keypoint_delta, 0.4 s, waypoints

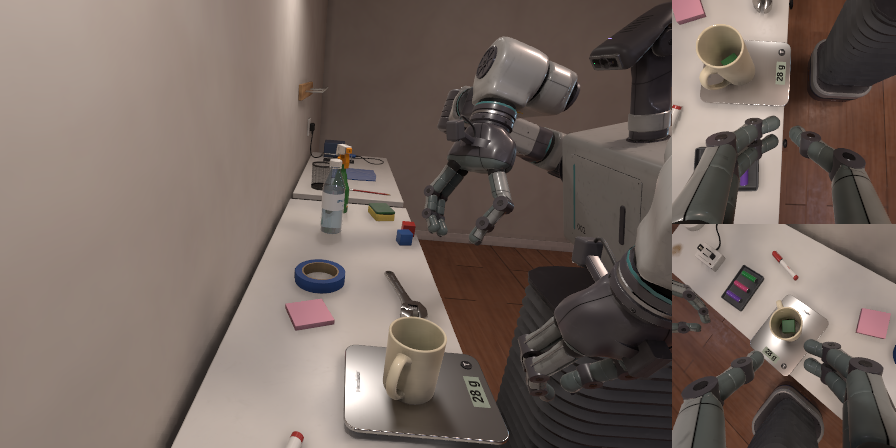R 186 195 514, -25 90 -37, -63 14 76, 43, tips 0 -31 145, 12 30 147, -12 30 146. L 247 274 314, 2 91 41, 100 0 -4, 10, tips 0 14 146, 12 -12 146, -12 -13 147. Camera 446, 3 37 93, 100 -8 0

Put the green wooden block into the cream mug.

R517487520499502505505501498t500501500i500500500m500500500 L501500500503500499494500500t500500500i500500500m500500500
